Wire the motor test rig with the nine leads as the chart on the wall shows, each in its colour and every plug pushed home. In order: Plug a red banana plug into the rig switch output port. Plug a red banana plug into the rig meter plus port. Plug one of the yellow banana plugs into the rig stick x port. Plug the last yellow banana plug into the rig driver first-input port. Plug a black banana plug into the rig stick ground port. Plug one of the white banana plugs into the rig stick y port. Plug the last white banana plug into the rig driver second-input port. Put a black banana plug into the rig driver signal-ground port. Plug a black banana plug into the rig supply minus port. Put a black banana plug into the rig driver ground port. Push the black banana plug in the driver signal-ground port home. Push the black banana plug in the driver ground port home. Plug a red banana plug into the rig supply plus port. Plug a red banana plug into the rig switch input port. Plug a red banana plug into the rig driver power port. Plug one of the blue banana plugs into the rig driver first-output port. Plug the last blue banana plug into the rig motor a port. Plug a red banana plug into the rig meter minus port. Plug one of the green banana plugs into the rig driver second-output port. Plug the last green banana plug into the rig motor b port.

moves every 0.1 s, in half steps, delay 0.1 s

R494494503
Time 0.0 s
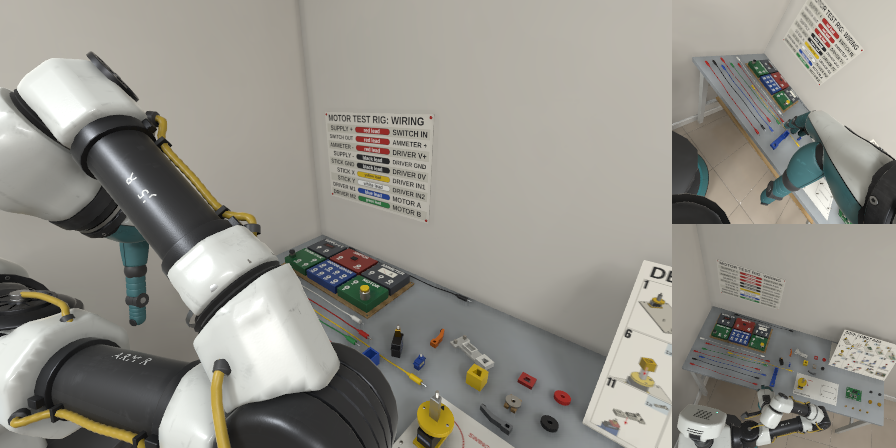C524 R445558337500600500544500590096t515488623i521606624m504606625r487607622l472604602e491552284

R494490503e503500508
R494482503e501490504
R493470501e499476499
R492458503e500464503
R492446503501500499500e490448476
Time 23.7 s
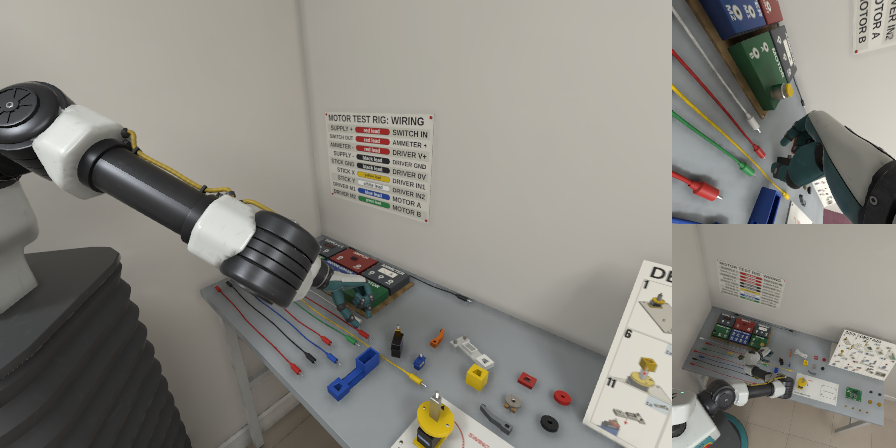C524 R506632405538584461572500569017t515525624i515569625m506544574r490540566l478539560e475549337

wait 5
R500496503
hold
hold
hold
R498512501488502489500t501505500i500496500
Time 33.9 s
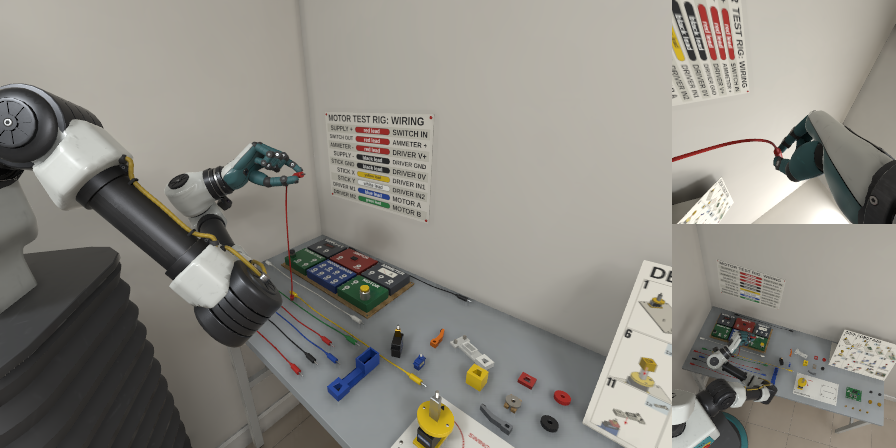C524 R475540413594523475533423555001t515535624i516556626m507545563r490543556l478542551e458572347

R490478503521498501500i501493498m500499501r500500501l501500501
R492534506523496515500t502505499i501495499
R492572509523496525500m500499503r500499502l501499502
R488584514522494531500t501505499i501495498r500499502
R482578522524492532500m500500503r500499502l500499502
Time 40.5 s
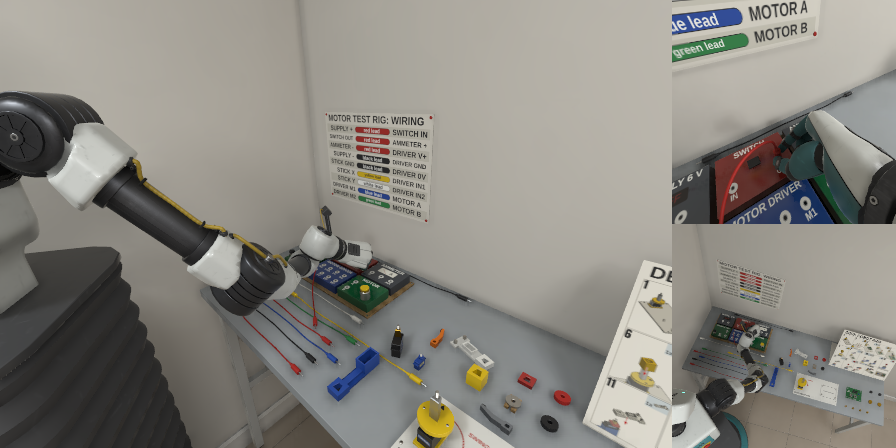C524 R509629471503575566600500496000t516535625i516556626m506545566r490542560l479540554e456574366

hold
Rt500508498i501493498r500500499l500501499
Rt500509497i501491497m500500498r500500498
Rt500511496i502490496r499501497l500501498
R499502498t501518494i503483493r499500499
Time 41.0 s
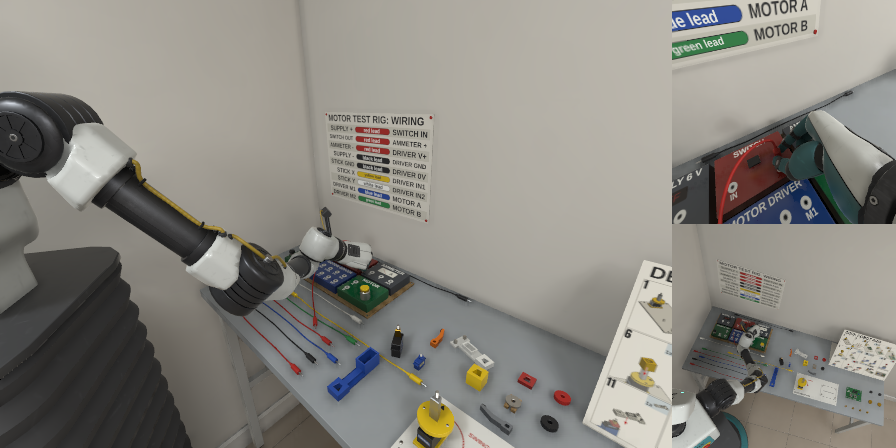C524 R508630471503575566600500496000t516535625i516556626m506545566r490542559l479541553e456574366

R499506498t502527488i505474487
R499510498t502530486i505471485m500500499r500500499
R499514498i505470484l500500499
R497516500m500500499
R497516500r500501499
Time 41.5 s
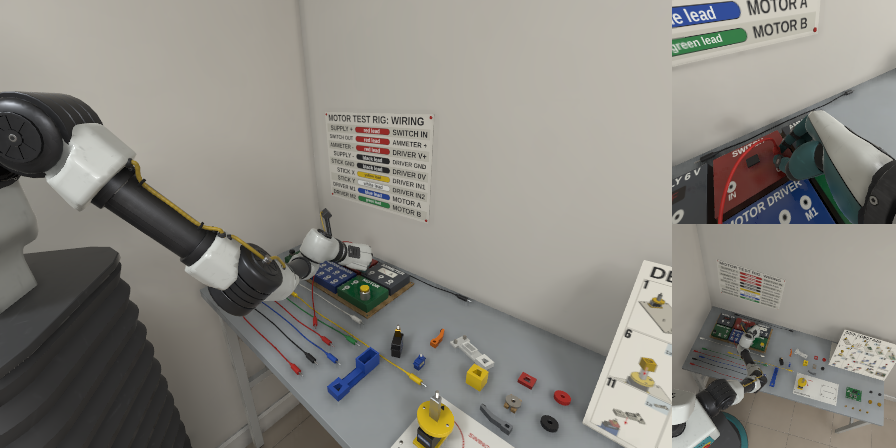C524 R508631471503575567600500496000t516537624i517556625m506545564r490542557l478541551e455575367

R499520498m500500499
R499524498
R498522501
R498522501
hold
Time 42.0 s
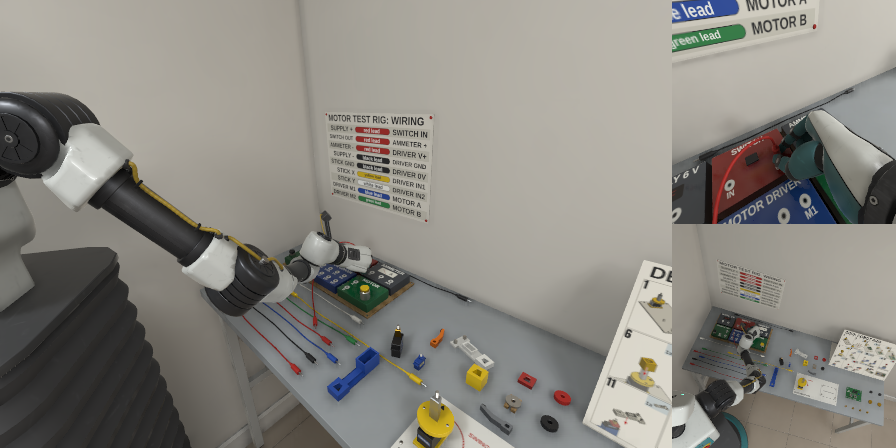C524 R508632470503574567600499497000t518538624i517556625m506545563r490543556l478541551e454575368

hold
hold
R497510500
R497502500
R497502500
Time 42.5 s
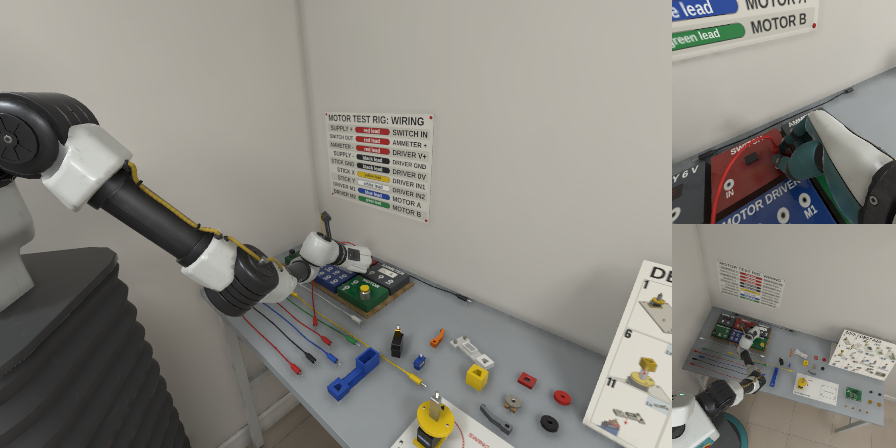C524 R508632470503574567600499497000t518538624i517555625m506545563r490543556l478541551e454576368

hold
R497508500
R497514500
R497518500
R497520500
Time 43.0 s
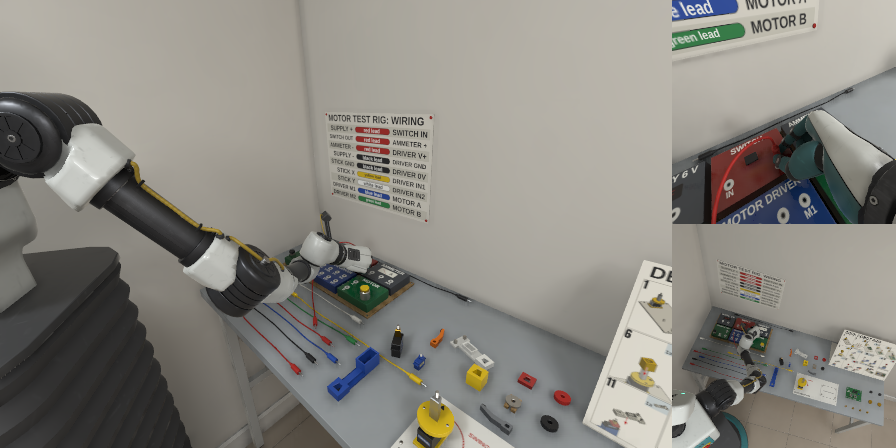C524 R508632470503574567600499496000t517538624i517555625m506545563r490543556l478541551e454575367

R498520501
hold
R497510503
Rt501521491i504479489
Rt501522490i504478488
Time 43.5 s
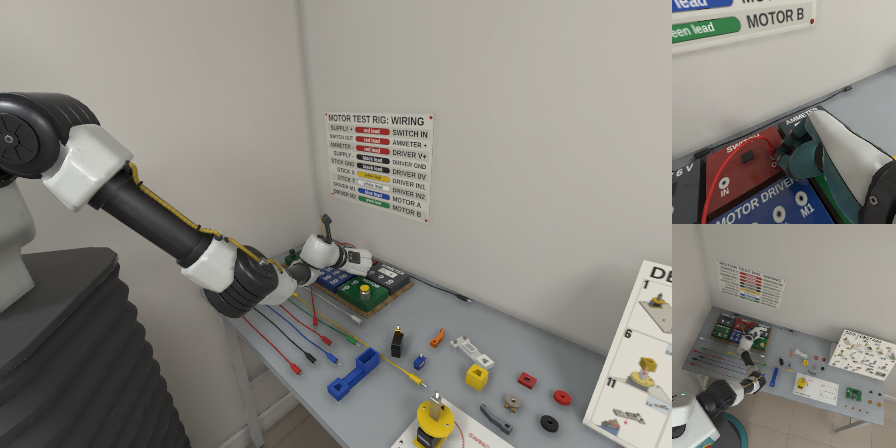C524 R508634469503575567600500496000t517542622i517550624m506545563r490543556l478541551e453576367

R497504505t501519492i504481490m500500501r500500501l500500501
R500498500t499505497i501494496m500498503r500499502l501499503
R499496498t499490501i499510500m500500506r500499505l501498507
R499496498t498485502i498515501m500499506r500499506l500499505
R497490505t498484503r500499504
R497480513498500501500t498486503i499509502m500500502l500500502
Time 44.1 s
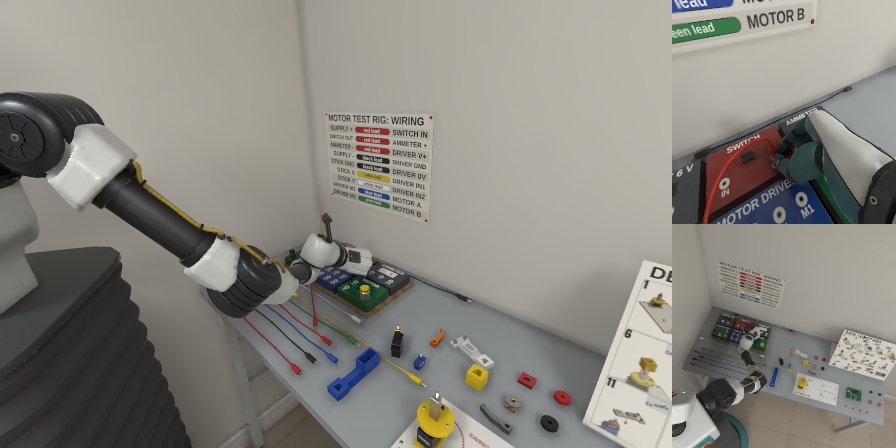C524 R508633469502575566600500496007t516531624i515563625m506543570r490542562l478540557e454575366

R497478515497500500500t498490501i499505501m500500502r500500502
R498482510t500499500i500501500m500500502r500500502
Rt500503500m500500502r500500502l501500501
Rm500500502
Rt500502500m500500502r500499501
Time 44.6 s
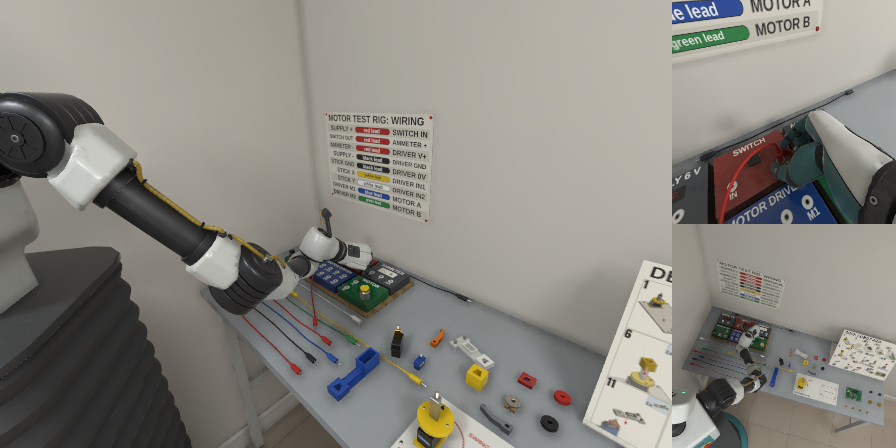C524 R508631471503576565600500496014t515526625i515567625m506543572r490541565l479540559e455575367

Rr500499501
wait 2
Rt500506500i500496501
hold
Rt500506500i500495500
Rt500506500i500492500
Rt500505500i501493500
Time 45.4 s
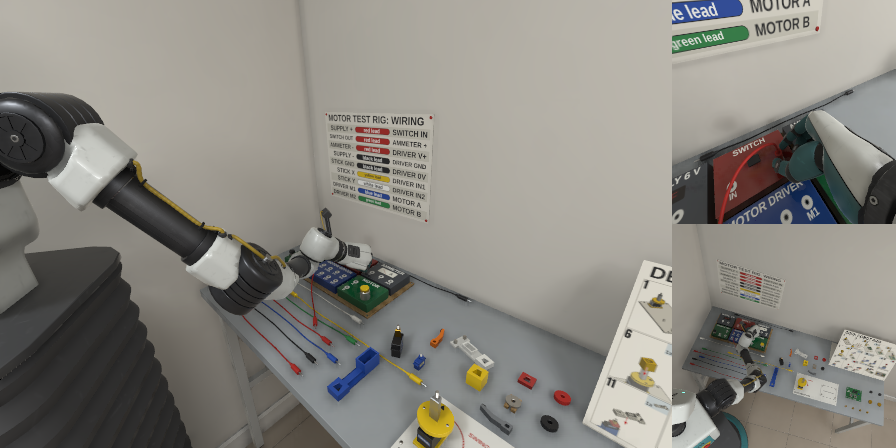C524 R508631471503576565600500496006t515532625i515563626m506543574r490540566l479540559e455575367

Rt500500499i501493500
Rt501503499i501495499
Rt501514495i502486494m500500499r500500499l500500499
Rt503527490i504476489m500500497r500500497l500500497
Rt504534485i506470484
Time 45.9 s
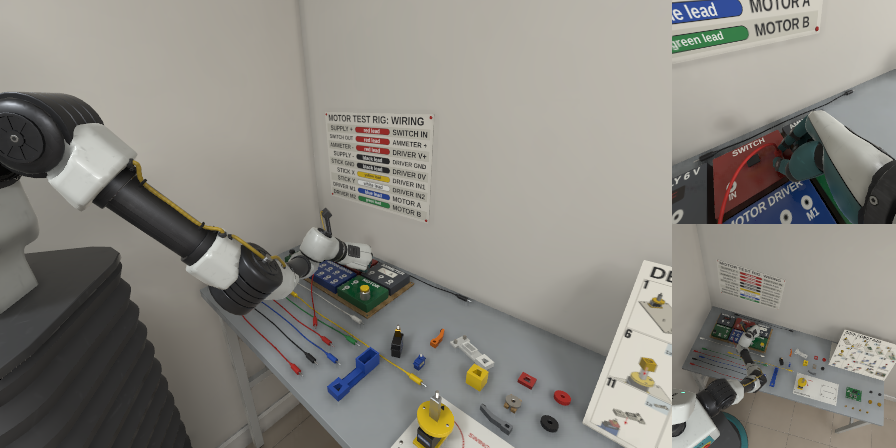C524 R508631471503576565600500496001t515534625i516556626m506543574r490540566l479540559e455575367

R497500500m500500497r500500497
R497504500m500500497r500500497l501501498
R497510500m500500497l501501498
R497514500m500500497r500500497l501501498
R499518498t504530486m500500497l500500498
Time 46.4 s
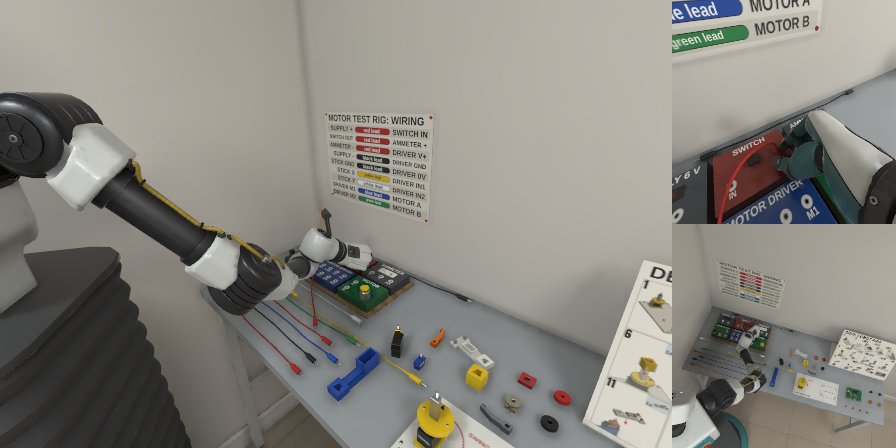C524 R508631471503575566600500496000t515536624i516556626m506543569r490540561l479540555e454575368

R499522498m500500497r500501497l500500498
R499526498498502501500
R499528498m500500497r500501498l500501498
hold
R500518503498500501500
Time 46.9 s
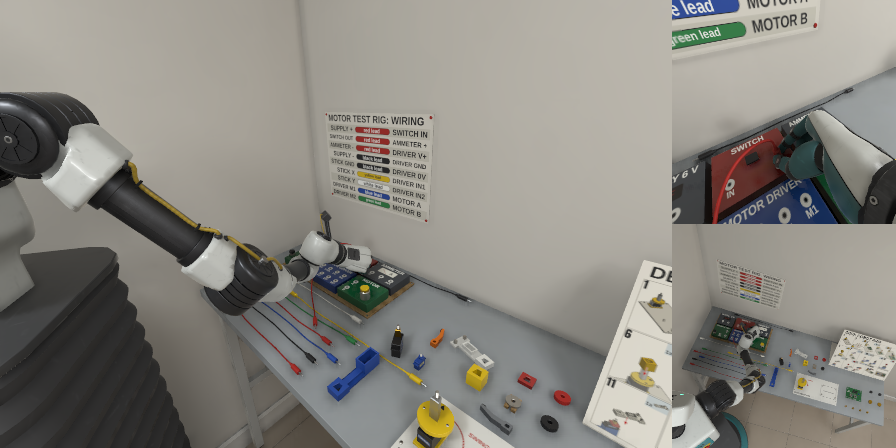C524 R508633470503575566600500496000t517537624i517555625m506544565r490541557l479541552e453576369

Rm500501499r499501499
hold
R498518504
R497514503
R497506503
R496502501
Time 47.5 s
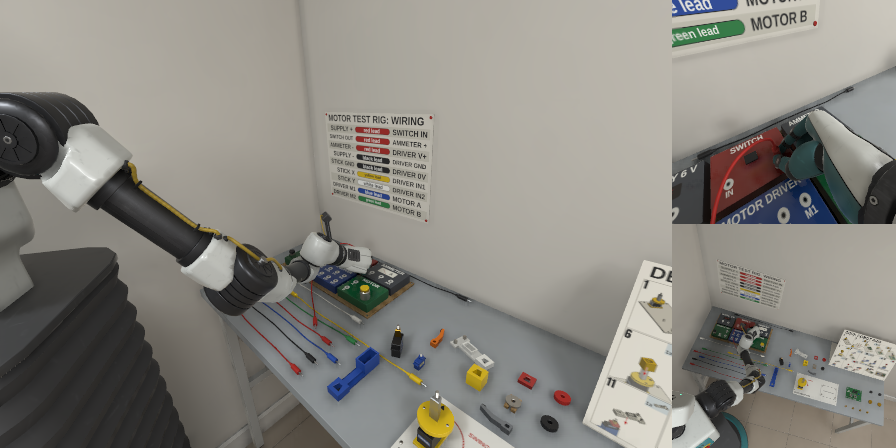C524 R508633470503575566600500496000t517537624i517555625m506545563r490542556l478542551e453576369

hold
R496506501
R496510501
R497516503
R497520503
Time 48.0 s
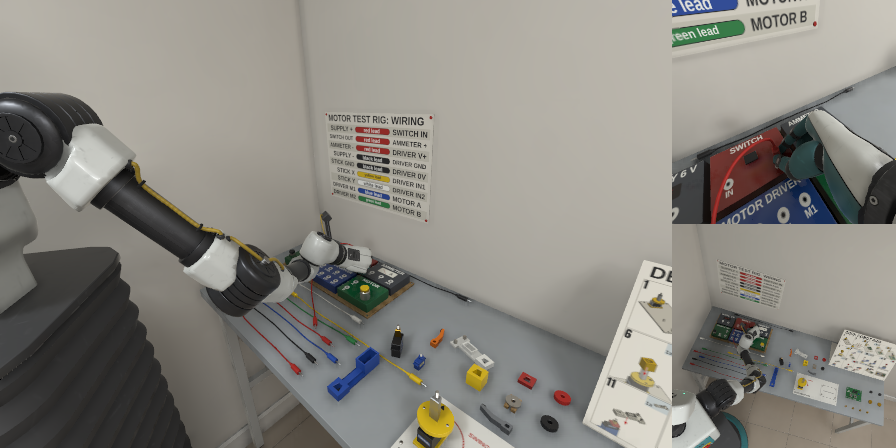C524 R508633470503575566600500496000t517537624i516555625m506545563r490542556l478542551e454576368

R497520503
R497520503
Rt502522489i505477487r500501500
Rt502523489i505476487
Ri505476486
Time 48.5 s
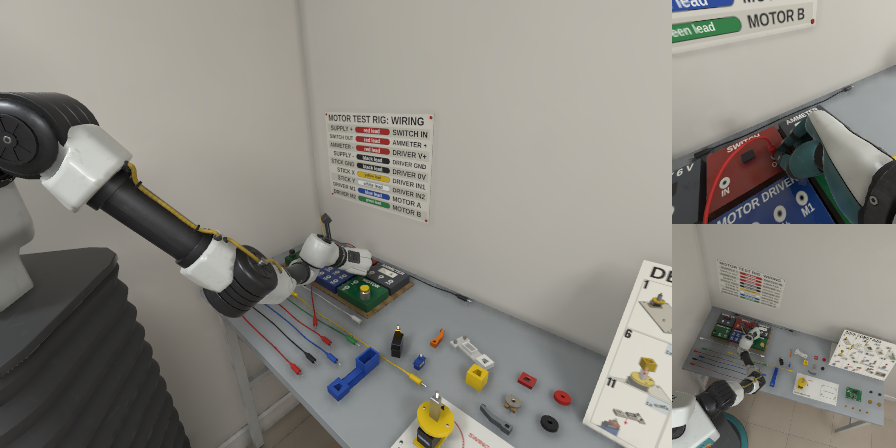C524 R508634469503575566600500496000t517543622i517550624m506545563r490543556l478542551e453576368

R496512508t498489502i498512501m500499509r500498507l501498506
R498504504t498481502i498519501
R498494501
R499492498t498479503i498518502r500500502
R498492494t498486501i499512501m500500502r500500502l500500502
R495476478502500496500i499508501m500500502r500500502
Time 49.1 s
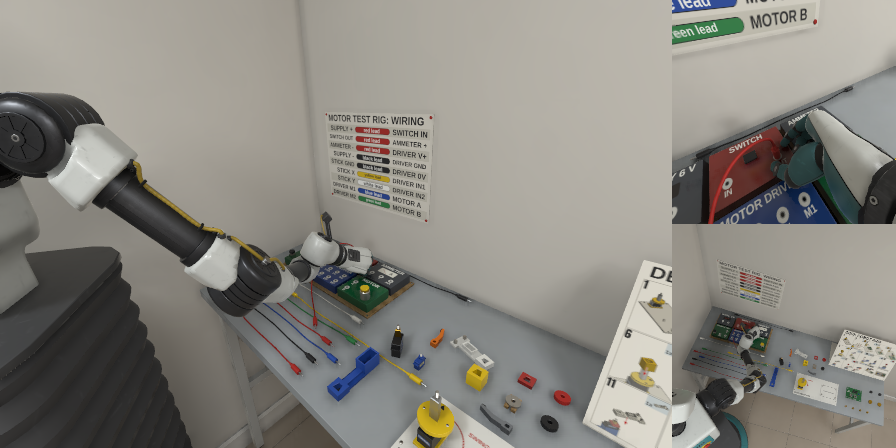C524 R508633470502575566600500496018t516524624i515570625m507544572r490541563l479540557e454575367

R490460462504502492500t499495500i500502500m500500502r500500502
R469450443502506490500t500502500i500496500l500500501
R447454427500514490500t500505500i500495500
R426470418498518494500t500506500i500496500
R414488418500520497500
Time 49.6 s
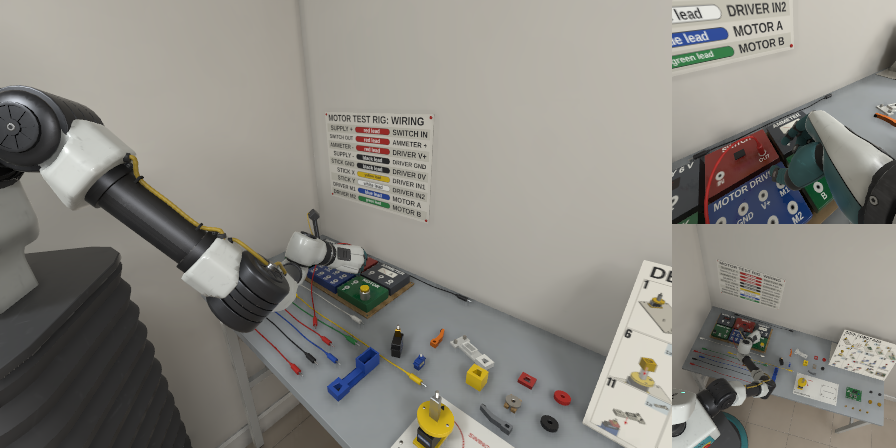C524 R502625457511574566599494490021t515521624i515571625m507543574r490541566l478539559e460571353

R408502420501520502500t500502500
R406508422501520504500i500499500
R409510425501520507500
R411510428499518508500
R425508439499512508500
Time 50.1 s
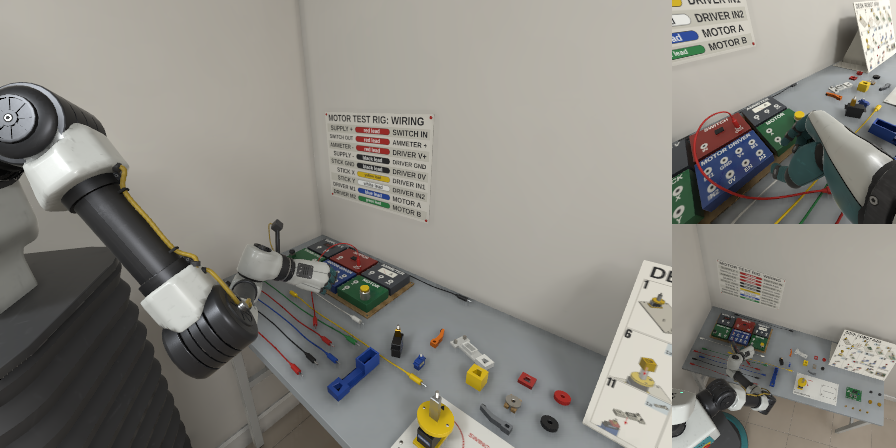C524 R480625438520574564596497473018t515524624i515570625m507543574r490541566l478539559e451576337

R444506453
R467504475500500503500
hold
hold
R498500501
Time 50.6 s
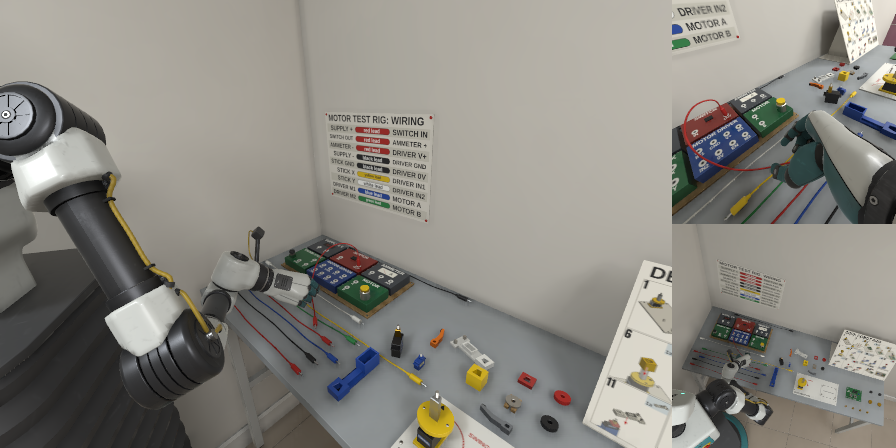C524 R471627430520575563595500470018t515524624i515570625m507543574r490541566l478539559e441579329

hold
hold
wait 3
R497500503
R495500504
hold
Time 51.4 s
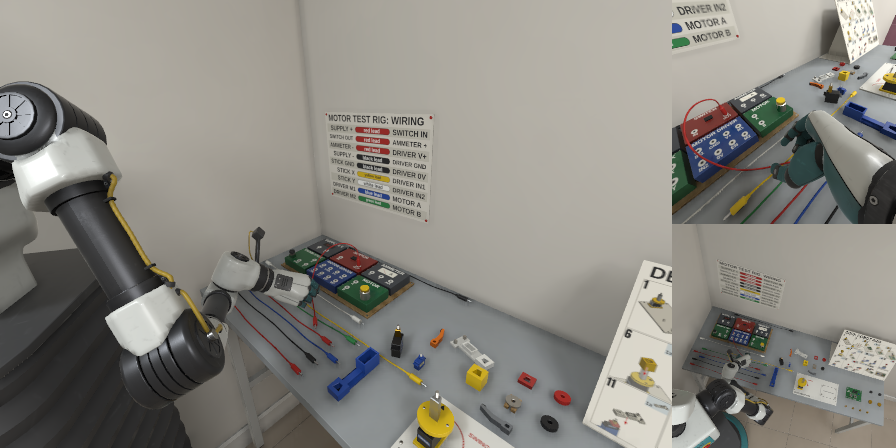C524 R471627430520575563595500470018t515524624i515570625m507543574r490541566l478539559e441579329

hold
hold
R502482496492498496500
R504470489484496493500
R504472486472494491500
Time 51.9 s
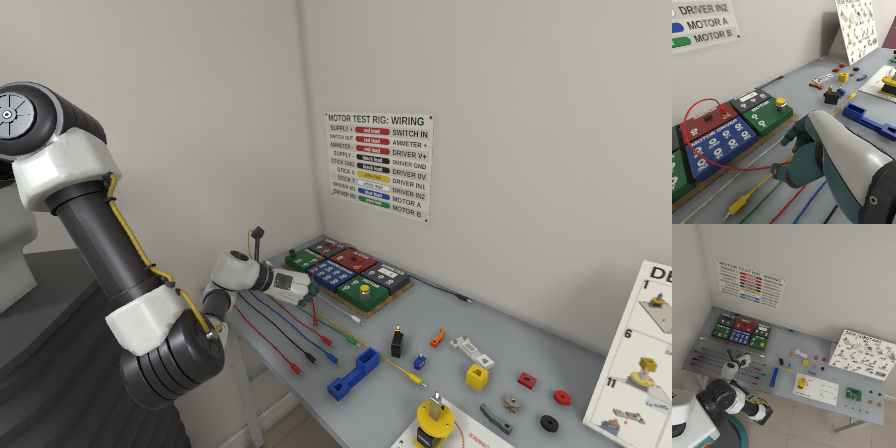C524 R471625429520577561596498471018t515524624i515570625m507543574r490541566l478539559e441579329

R503488487465492492500
R502496493461490493500
R503498495459490494500
R503498497459488494500
R502498499461488496500
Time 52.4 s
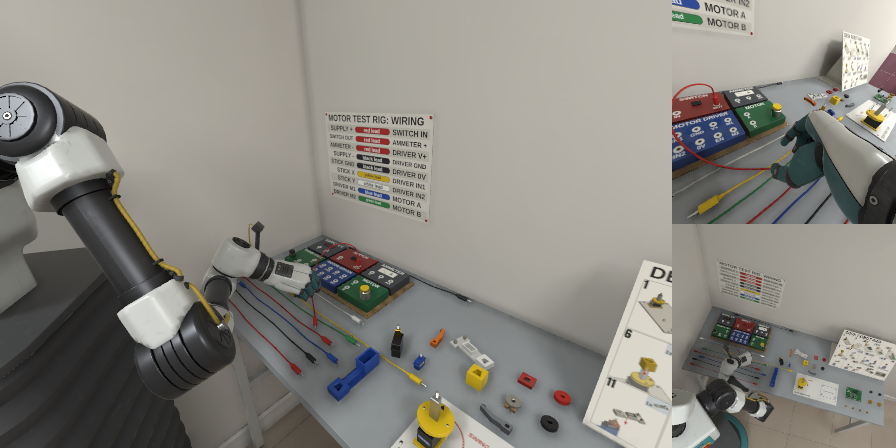C524 R473624426521590537597485481018t515524624i515570625m507543574r490541566l478539559e444578332

R500498500459488497500
R501498502459488500500
R500498503459488500500
R501500502460488501500
R498502501460488501500
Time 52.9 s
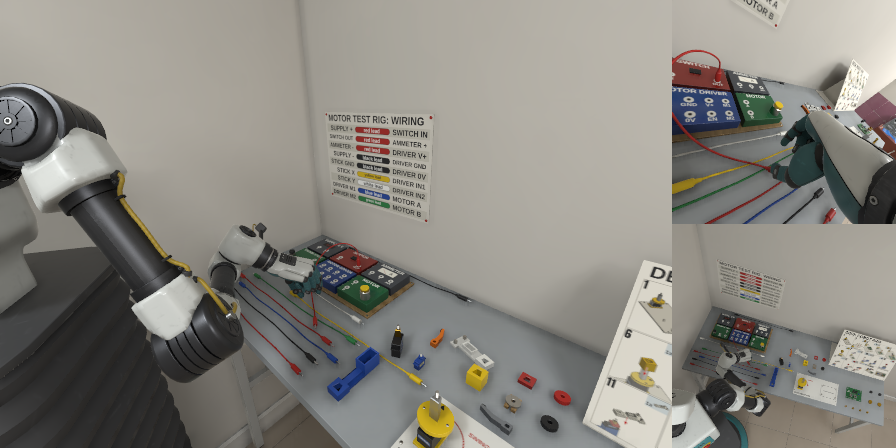C524 R473624424520598507598480498018t515524624i515570625m507543574r490541566l478539559e444580340

R501500502460488501500
R500502500461488503500
R502502499460488504500
R502504499461486506500
R502504499461486506500
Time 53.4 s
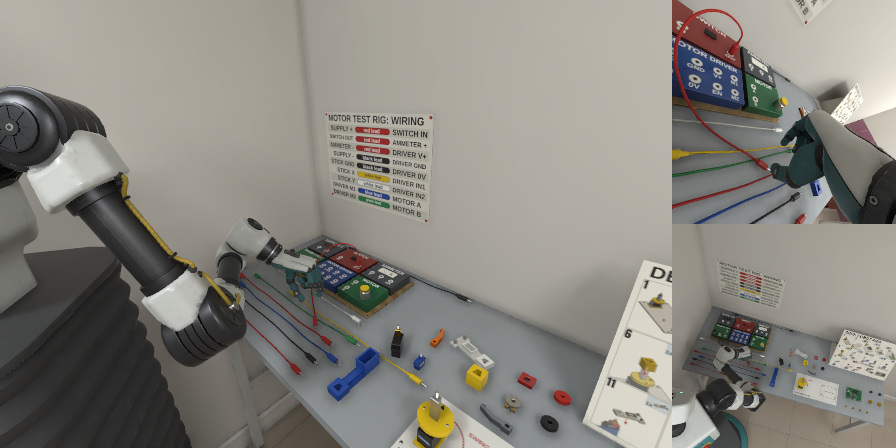C524 R474625422517595474598486516018t515524624i515570625m507543574r490541566l478539559e442583350

R502508496461488506500
R502512493462488507500
R504524492468490508500
R502534490477492506500
R501526494488496504500
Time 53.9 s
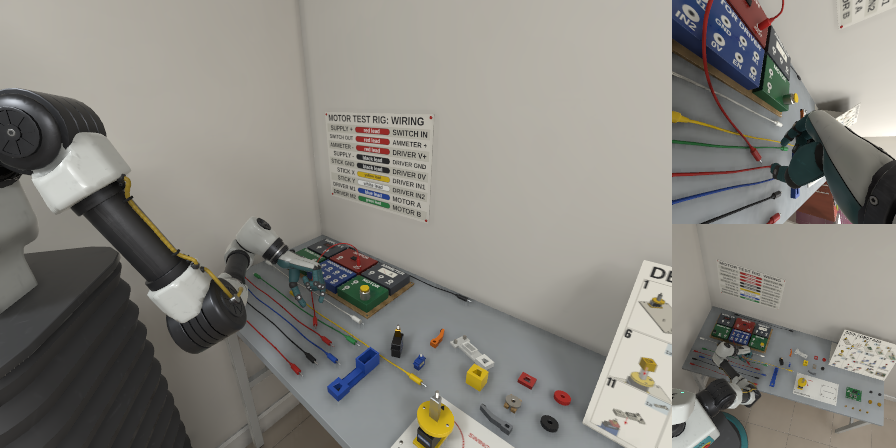C524 R475629420516586451596498526018t515524624i515570625m507543574r490541566l478539559e440584356

hold
R498498501500500500500
hold
hold
hold
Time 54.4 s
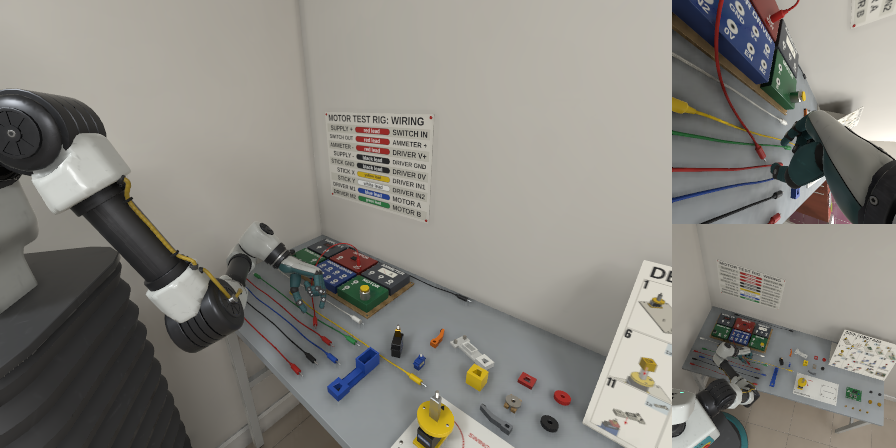C524 R475632419515584448596500528018t515524624i515570625m507543574r490541566l478539559e439585358

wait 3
R500496500
hold
hold
R497496500
hold
hold
R498514501485504497500t500505500i500495500
R500530503468506492500
R499540506460508489500t500505500i500495500
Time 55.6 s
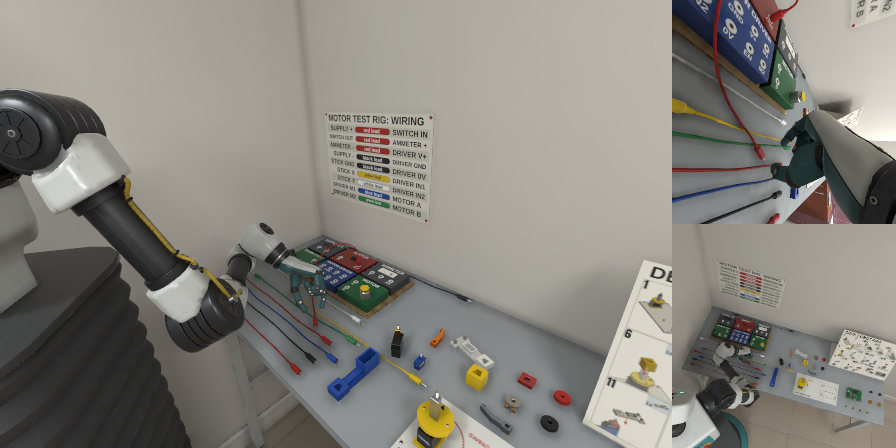C524 R476633419515581443597500526014t515526624i515568626m507543574r490541566l478539559e435586363

R498538504463506489500t500504500i500494500
R497530503475504494500t500504500
R497522500t500504500i501494500
R499512498499500498500t500504500i501494500
R499508498t500504500i501494500
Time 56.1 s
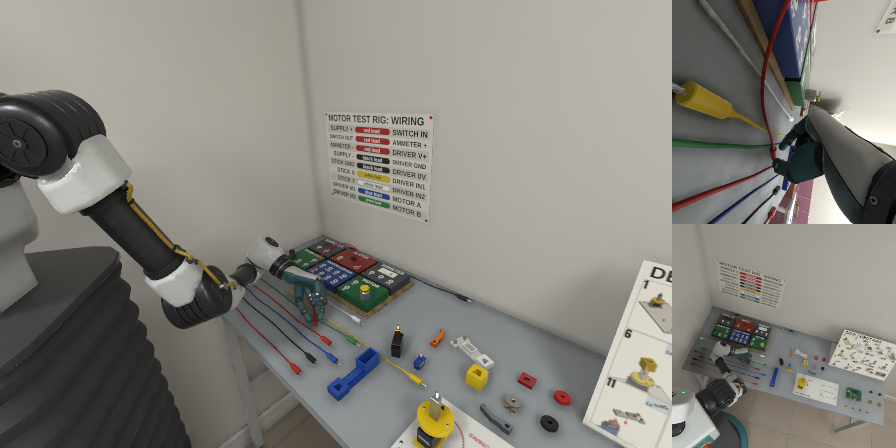C524 R476640419516565426598501522005t515532624i515561626m507544574r490541566l478539559e429587373

Rt500505500i501494500
Rt500501499i500497499
R497500500t501507498i501492497m500500499r500500499l501500499
Rt502511497i502488496m500500497r500500497l501500497
hold
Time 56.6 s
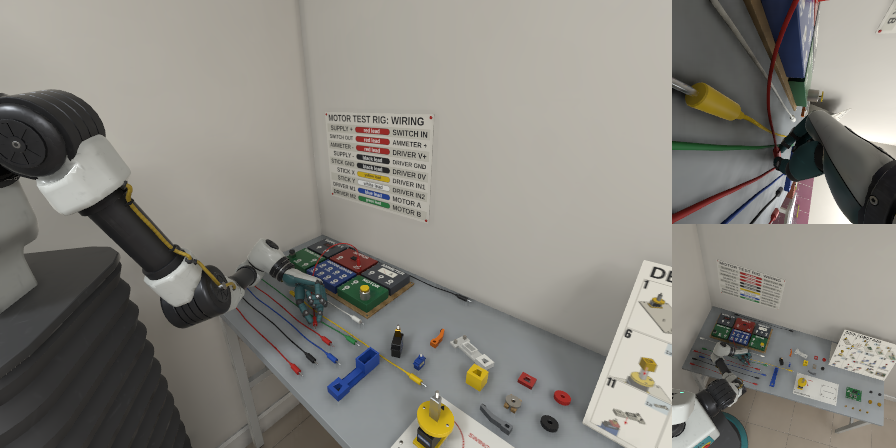C524 R476642419517565426597500522000t514535624i516556626m507544574r490541566l479539559e428587374

Rm500500497r500500497l501500497
Rm500500497r500500497l500500498
Rm500500497l500500498
R493494498m500500497r500500497l500500498
R487490497
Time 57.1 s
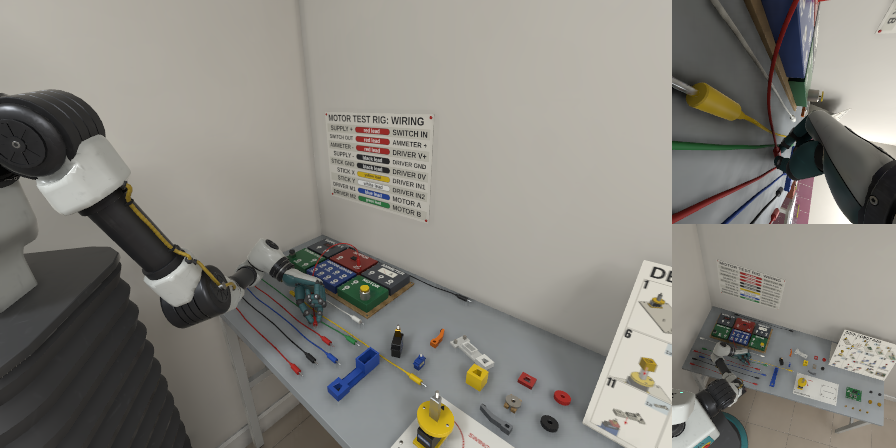C524 R476642419517565426597500522000t514536624i516556626m507544569r490540561l479540555e428587374

R487496497m500500497r500501497l500501498
R490506498
Rt502505499i501493498m500501497
hold
R496508498t503504499m500501500r500501500
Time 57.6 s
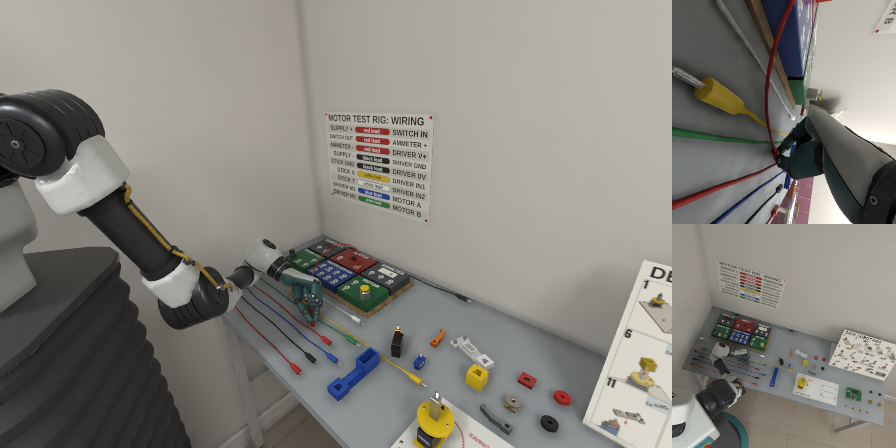C524 R474641419517565426597499522000t513540624i516554626m507544564r490541557l478541552e427588373

hold
hold
R497498497t503503499i501495498
R499492498t501501500i500499500
Rt500498500i500501500m500500499
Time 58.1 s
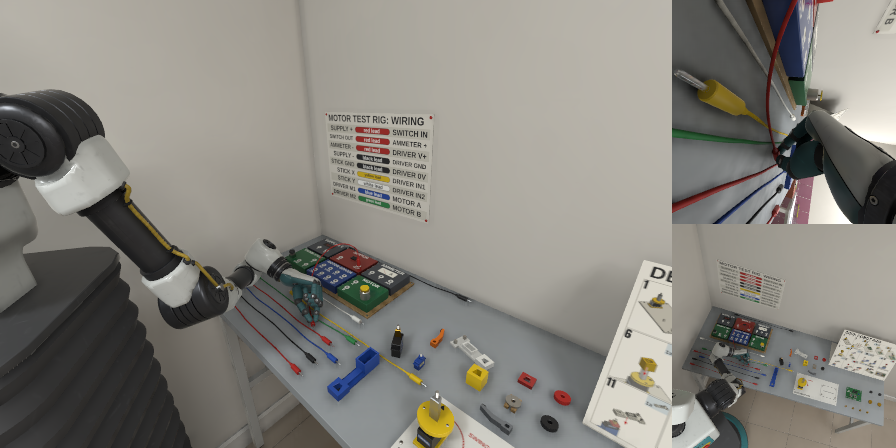C524 R474641419517565426597500522000t512539624i516555626m507545565r490542558l478541552e427588374

R498492501t500496500i500504500
R497478500503500497500t500492500i499509499m500499501r500499501l500500501
R499462498509500498500t502485501i499516499m500499505r500500502l500499504
R499456496518498501500t502489501i499512500m500500504r500497504
R501460494527498504500m500499505r500499506l500500503
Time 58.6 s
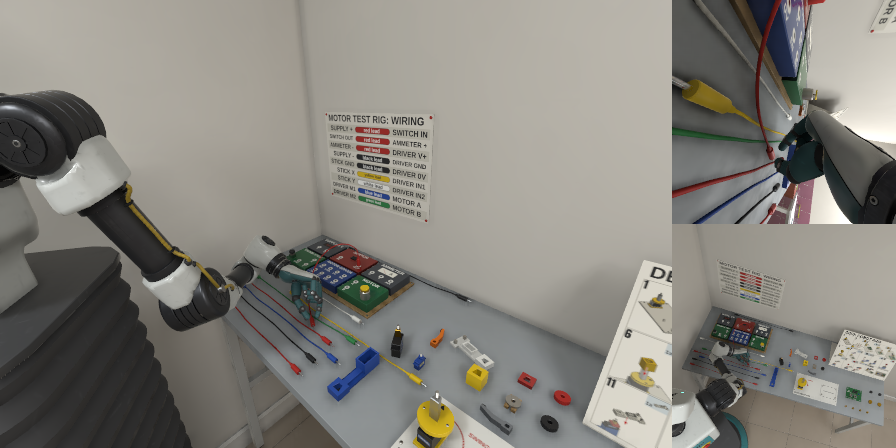C524 R474638419517567428597499522008t513531624i516563625m507544566r490541559l478540554e428588371

R499462493532496508500t501498500i500501500m499501504l500500503
R499464493530496509500m500500502r500501503
R498480494522500508500m500500502r500500502
R497498497511504507500m500500502l501500501
R497504500504506505500
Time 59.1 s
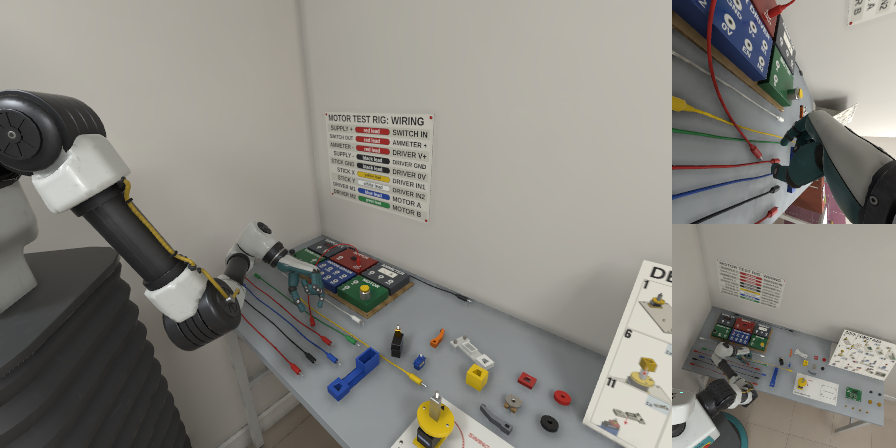C524 R474630419515583446597499524018t514524624i515570626m507544571r490540565l478540558e437586359

Rm500500502
Rl500499501
hold
hold
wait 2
R498520504483500495500t501505500i500495500
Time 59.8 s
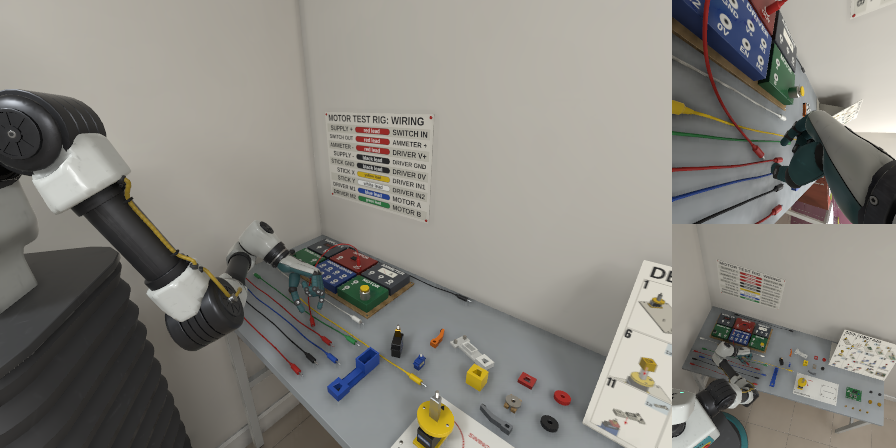C524 R474631419512584447598500522018t514524624i515570626m507544574r490540566l479539560e438585359

R498540507468500492500
R493550508460500491500t501505500i500495500
R493542508464500490500t500505500i500494500
R494534505477498493500i500495500
R496526501t500504500i501494500
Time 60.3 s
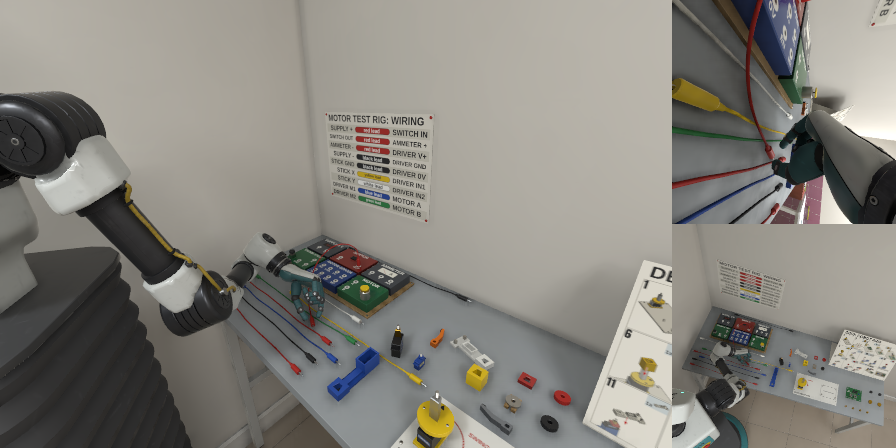C524 R474639419515569429598500521009t515530624i515564626m507544574r490540566l479539560e429588371

R499518498t500504500i501494500
R500510497t500505500i501494500
R497510497t500505500i501494500
R497510497t501504499i501495499
R497506497t501508497i501491496m500500498r500501498l500501498
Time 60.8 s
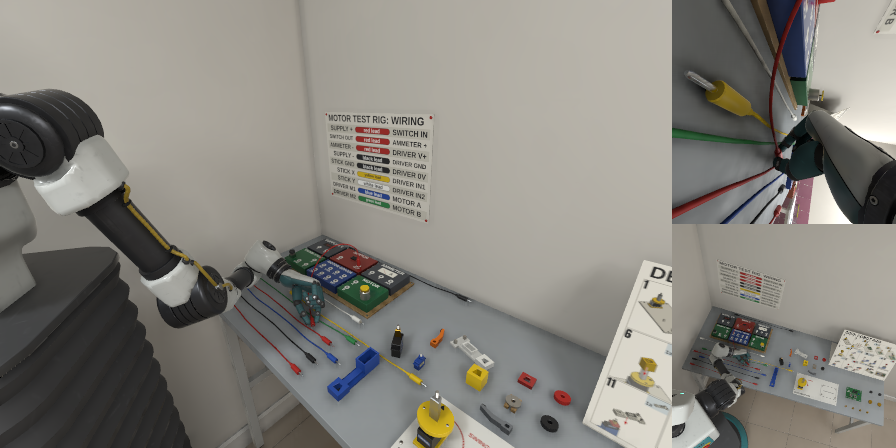C524 R474642420518565426597499522001t514534625i516557627m507544574r490540566l479539560e426588374

R497502497t502510497i502490496m500500497r500500497l501500497
Rt501511497i502488496m500500497l501501497
Rm500500497r500500497l501501497
Rm500500497r500500497
Rm500500497l500500498
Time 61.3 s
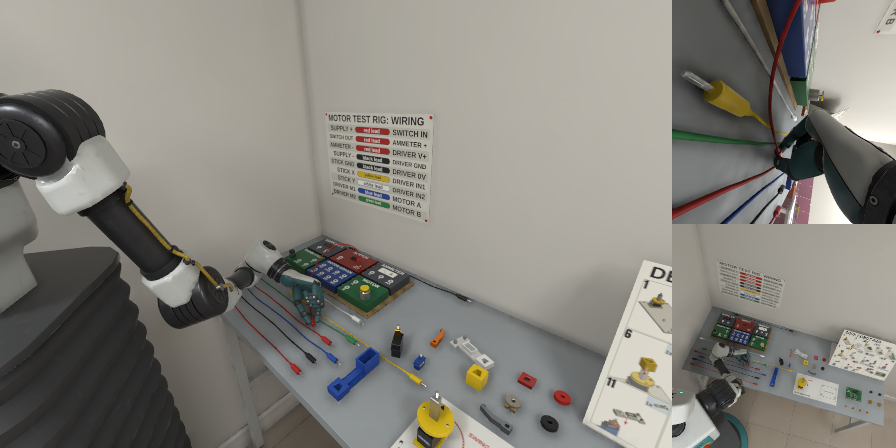C524 R474642420517565426597499522000t514536625i516557626m507544570r490540562l479540556e427588374

Rm500500497r500500497l500500498
R496488498500500500500
R495462497502500496500m500500497r500501497l500501498
R496438498511496491500t502508498i502490497m500500497l500501498
R496428495521490488500t501506498i501493498r499501499
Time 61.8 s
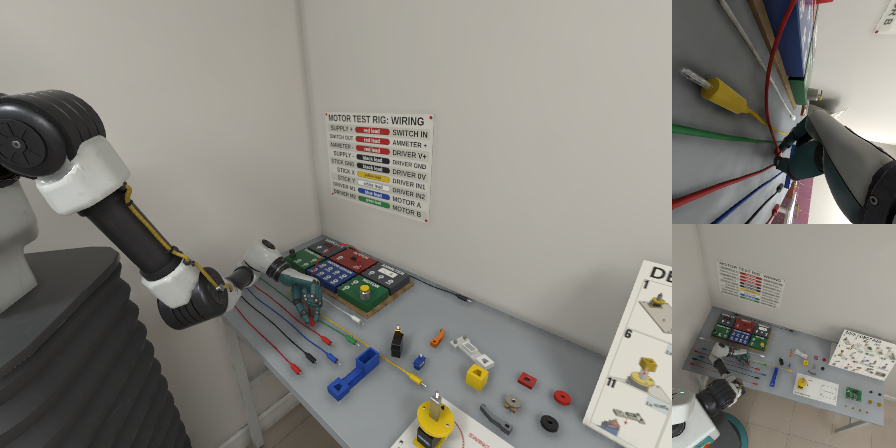C524 R474640419518565427597498523000t514536625i516556626m507544566r491540558l479540553e427588373

R498428494531488488500t501507498m499500500r499501500l500500501
R499430496536490487500t501509497i501492497m500500501l500500501
R505430503540492489500i502491497
R514432512539496491500t501510497i502490497m500500499r500501499l500500499
R525436521541498493500t501507498i501493498m500500499r500501500
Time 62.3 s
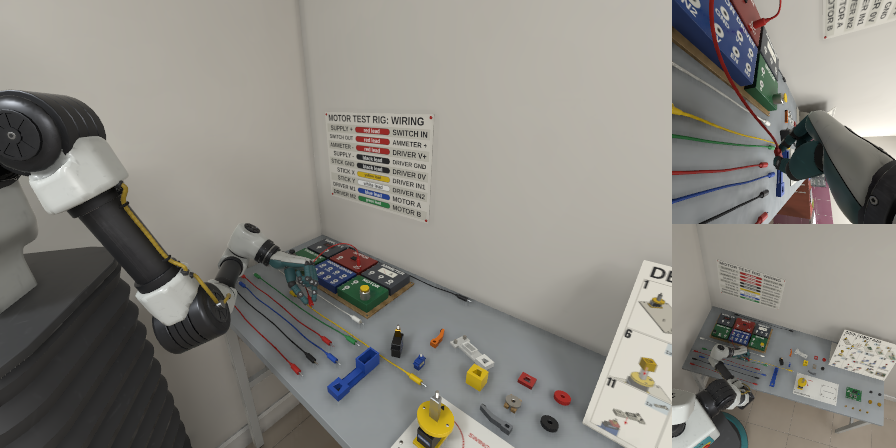C524 R474624420531579447594482528000t515535625i516557626m507544565r490542558l478541553e433587358

R535444531542500495500t500506498i500494498m500500501r500500501l501500501
R541456539540502496500m500500502r500500502
R548468544540502496500m500500503r500499502l501499502
R550476547540500499500t501506498
R555480549541500500500
